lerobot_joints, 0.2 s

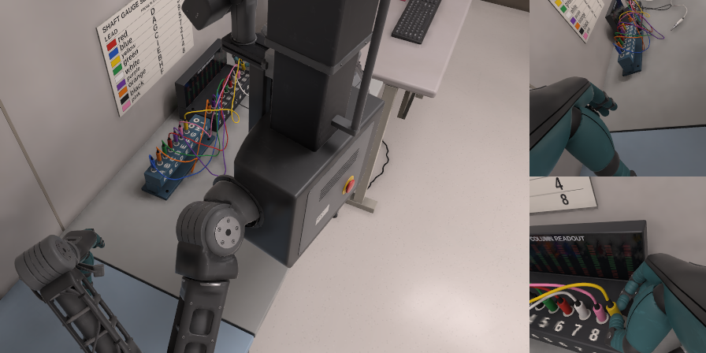R joints 47 58 -40 46 117 -76 -26, 568 -505 86, -21 63 -74, 97 22 -9, 2, tips 18 34 107, 18 57 108, 6 45 63, -10 43 56. L joints -34 42 65 140 101 -101 -33, 255 397 228, 0 0 -100, -64 77 0, 96, tips 15 12 123, 21 -106 124, 4 -106 125, -13 -107 122. Torso joints 381. Base. Camera -332 613 1148, 37 -54 -76, -80 -60 3
{"right_j1.pos": 46.8, "right_j2.pos": 58.2, "right_j3.pos": -39.6, "right_j4.pos": 45.9, "right_j5.pos": 116.5, "right_j6.pos": -76.1, "right_j7.pos": -26.2, "right_grip.pos": 2, "right_thumb_x.pos": 18.4, "right_thumb_y.pos": 34.4, "right_thumb_z.pos": 106.7, "right_index_x.pos": 18.4, "right_index_y.pos": 56.8, "right_index_z.pos": 108.4, "right_middle_x.pos": 6.4, "right_middle_y.pos": 45.3, "right_middle_z.pos": 62.8, "right_ring_x.pos": -10.2, "right_ring_y.pos": 42.9, "right_ring_z.pos": 55.9, "left_j1.pos": -34.4, "left_j2.pos": 41.7, "left_j3.pos": 65.5, "left_j4.pos": 140.4, "left_j5.pos": 101.0, "left_j6.pos": -100.8, "left_j7.pos": -32.8, "left_grip.pos": 100, "left_thumb_x.pos": 15.0, "left_thumb_y.pos": 12.0, "left_thumb_z.pos": 123.1, "left_index_x.pos": 21.1, "left_index_y.pos": -105.7, "left_index_z.pos": 124.2, "left_middle_x.pos": 4.0, "left_middle_y.pos": -106.2, "left_middle_z.pos": 125.3, "left_ring_x.pos": -12.5, "left_ring_y.pos": -106.9, "left_ring_z.pos": 121.5, "t1.pos": 381.3, "forward.pos": 0.0, "left.pos": 0.0, "turn_left.pos": 0.0}

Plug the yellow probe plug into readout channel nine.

{"right_j1.pos": 42.6, "right_j2.pos": 63.6, "right_j3.pos": -40.6, "right_j4.pos": 49.8, "right_j5.pos": 122.0, "right_j6.pos": -73.6, "right_j7.pos": -26.4, "right_grip.pos": 0, "right_thumb_x.pos": 18.7, "right_thumb_y.pos": 42.4, "right_thumb_z.pos": 102.7, "right_index_x.pos": 19.5, "right_index_y.pos": 48.9, "right_index_z.pos": 104.2, "right_middle_x.pos": 6.4, "right_middle_y.pos": 45.3, "right_middle_z.pos": 62.8, "right_ring_x.pos": -10.2, "right_ring_y.pos": 43.5, "right_ring_z.pos": 55.2, "left_j1.pos": -34.5, "left_j2.pos": 41.7, "left_j3.pos": 65.5, "left_j4.pos": 140.4, "left_j5.pos": 100.9, "left_j6.pos": -100.8, "left_j7.pos": -32.8, "left_grip.pos": 100, "left_thumb_x.pos": 15.0, "left_thumb_y.pos": 12.0, "left_thumb_z.pos": 123.1, "left_index_x.pos": 21.1, "left_index_y.pos": -105.6, "left_index_z.pos": 124.2, "left_middle_x.pos": 4.0, "left_middle_y.pos": -106.2, "left_middle_z.pos": 125.3, "left_ring_x.pos": -12.6, "left_ring_y.pos": -106.9, "left_ring_z.pos": 121.5, "t1.pos": 381.8, "forward.pos": 1.6, "left.pos": 1.4, "turn_left.pos": 2.0}
